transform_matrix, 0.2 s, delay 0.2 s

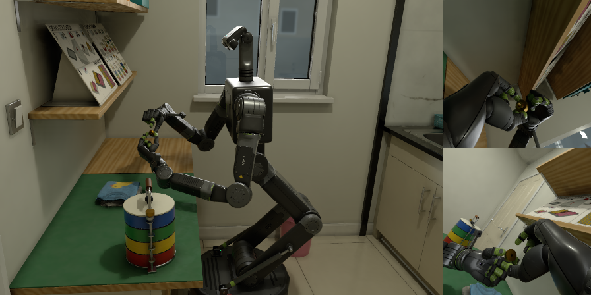R 416 34 259, 21 79 -58, 15 56 82, 26, tips 15 18 124, 15 75 125, 7 43 74, -10 40 66, -22 39 59. L 422 56 239, -21 -79 57, -97 26 0, 12, tips 15 -28 124, 15 -65 126, 7 -44 67, -10 -41 59, -22 -40 54. Base. Camera 305 1635 700, -11 -94 -31, -99 11 3
right matrix: -0.967 0.147 0.209 0.416 0.255 0.557 0.791 0.034 0.000 0.818 -0.576 0.259; gripper: 0.026; thumb: 0.015 0.018 0.124; index: 0.015 0.075 0.125; middle: 0.007 0.043 0.074; ring: -0.010 0.040 0.066; little: -0.022 0.039 0.059
left matrix: 0.143 -0.967 -0.211 0.422 0.555 0.255 -0.792 0.056 0.820 -0.004 0.573 0.239; gripper: 0.012; thumb: 0.015 -0.028 0.124; index: 0.015 -0.065 0.126; middle: 0.007 -0.044 0.067; ring: -0.010 -0.041 0.059; little: -0.022 -0.040 0.054
base: 0.000 0.000 0.000

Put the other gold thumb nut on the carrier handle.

right matrix: -0.967 0.147 0.209 0.420 0.256 0.557 0.790 0.046 -0.001 0.818 -0.576 0.250; thumb: 0.015 0.019 0.124; little: -0.021 0.039 0.059
left matrix: 0.143 -0.967 -0.212 0.422 0.554 0.255 -0.792 0.056 0.820 -0.004 0.573 0.239; gripper: 0.000; thumb: 0.015 -0.034 0.123; index: 0.016 -0.058 0.124; ring: -0.010 -0.042 0.060; little: -0.021 -0.040 0.055
